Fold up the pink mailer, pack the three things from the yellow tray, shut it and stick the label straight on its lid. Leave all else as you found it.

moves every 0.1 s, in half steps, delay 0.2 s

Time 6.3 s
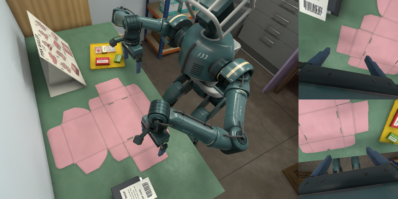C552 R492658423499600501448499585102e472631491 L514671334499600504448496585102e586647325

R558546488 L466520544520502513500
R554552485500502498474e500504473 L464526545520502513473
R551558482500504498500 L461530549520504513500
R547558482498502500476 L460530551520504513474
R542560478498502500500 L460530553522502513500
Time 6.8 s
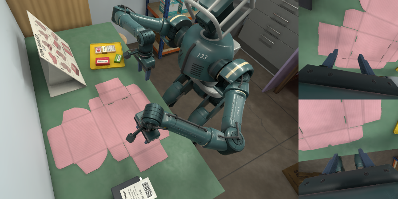C552 R507671420499600501450498586057e473627488 L505677346489597521451476584057e584649325

R536560475500502500477 L462532553522502513480
R530562474500502500500 L463534555520502513500
R524560475500502500482 L466534554518500512488e492530508
R518558475 L468534554518500512500
R514558474498500500488 L468536552518500512493
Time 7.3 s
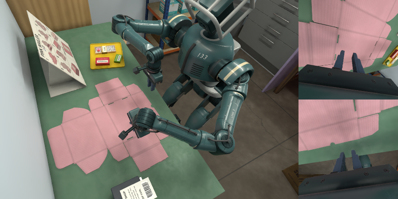C552 R517688413499600501451499587017e473633477 L494686361479589540457455578020e580658328

R509556475 L467534548516500510500
R507550479 L469534547514500509493
R503530488500500500500 L472532543514500509500
R501510496 L475528540513500507500
L485516523507500504500
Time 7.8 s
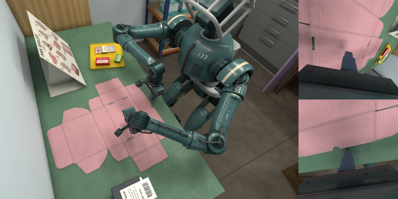C552 R520702407499600501452499588000e474642469 L486695374471580553462440570000e576667332

hold
hold
hold
R498502500 L500506500
R497506497 L498510500
R497510497 L498514500
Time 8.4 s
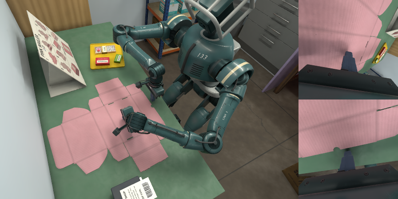C552 R520703407499600501452499588000e475642468 L483698379469577557463436567000e575671334

R497510497 L498514498
R497508497 L498512498
R497506497 L498514498
hold
R498504500
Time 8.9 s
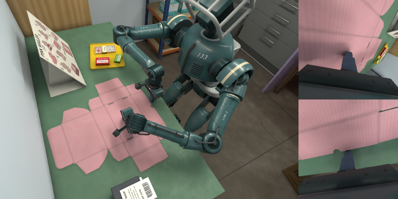C552 R519705406499600501452499587000e475644468 L483700378469576557464435567000e575672334

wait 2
R497506497
R495508497
R493510496
R491510496
R489510494
hold
R489510494
